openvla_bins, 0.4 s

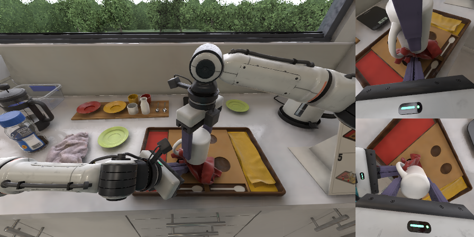R 59 90 440, 1 77 64, 72 -45 53, 77. L 22 169 475, 51 23 83, 70 45 -55, 2. Base. Head -3 39. Camera 467, 0 -78 -63

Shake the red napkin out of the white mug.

129 124 126 128 128 128 133 128 129 129 128 128 128 1 128 128 128 128 128
